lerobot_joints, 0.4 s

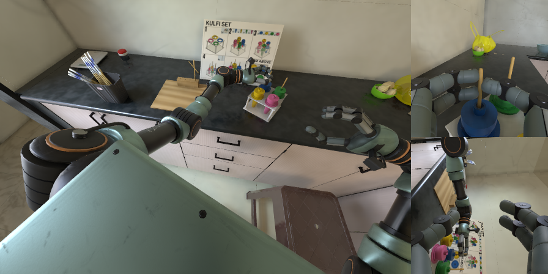R joints 22 23 107 112 -84 -52, 479 -103 251, 0 100 0, 0 0 100, 52, tips 0 -35 146, 12 34 147, -12 34 147. L joints 49 4 46 89 -58 6, 787 87 157, 58 -81 0, -81 -58 0, 1, tips 0 10 130, 12 -8 131, -12 -7 130. Torso joints 646. Base. Head 32 57. Camera 113 37 544, 46 29 -84, 53 -85 0
{"right_j1.pos": 22.2, "right_j2.pos": 22.6, "right_j3.pos": 106.9, "right_j4.pos": 111.6, "right_j5.pos": -83.6, "right_j6.pos": -52.2, "right_grip.pos": 42, "right_thumb_x.pos": 0.0, "right_thumb_y.pos": -35.3, "right_thumb_z.pos": 145.7, "right_index_x.pos": 11.5, "right_index_y.pos": 34.2, "right_index_z.pos": 146.7, "right_middle_x.pos": -11.5, "right_middle_y.pos": 34.3, "right_middle_z.pos": 147.0, "left_j1.pos": 49.3, "left_j2.pos": 4.1, "left_j3.pos": 46.0, "left_j4.pos": 89.3, "left_j5.pos": -57.6, "left_j6.pos": 6.2, "left_grip.pos": 1, "left_thumb_x.pos": 0.0, "left_thumb_y.pos": 10.3, "left_thumb_z.pos": 129.9, "left_index_x.pos": 11.5, "left_index_y.pos": -7.9, "left_index_z.pos": 130.8, "left_middle_x.pos": -11.5, "left_middle_y.pos": -7.4, "left_middle_z.pos": 130.3, "t1.pos": 645.8, "forward.pos": 0.0, "left.pos": 0.0, "turn_left.pos": 0.0, "pan.pos": 31.9, "tilt.pos": 57.0}

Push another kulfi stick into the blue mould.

{"right_j1.pos": 22.2, "right_j2.pos": 22.6, "right_j3.pos": 106.9, "right_j4.pos": 111.6, "right_j5.pos": -83.6, "right_j6.pos": -52.2, "right_grip.pos": 42, "right_thumb_x.pos": 0.0, "right_thumb_y.pos": -35.6, "right_thumb_z.pos": 145.7, "right_index_x.pos": 11.5, "right_index_y.pos": 34.5, "right_index_z.pos": 146.8, "right_middle_x.pos": -11.5, "right_middle_y.pos": 34.5, "right_middle_z.pos": 147.0, "left_j1.pos": 49.2, "left_j2.pos": 4.2, "left_j3.pos": 46.2, "left_j4.pos": 89.3, "left_j5.pos": -57.6, "left_j6.pos": 6.3, "left_grip.pos": 8, "left_thumb_x.pos": 0.0, "left_thumb_y.pos": 15.7, "left_thumb_z.pos": 130.1, "left_index_x.pos": 11.5, "left_index_y.pos": -13.0, "left_index_z.pos": 130.9, "left_middle_x.pos": -11.5, "left_middle_y.pos": -12.6, "left_middle_z.pos": 130.5, "t1.pos": 645.8, "forward.pos": 0.2, "left.pos": 0.1, "turn_left.pos": 0.0, "pan.pos": 31.9, "tilt.pos": 57.0}
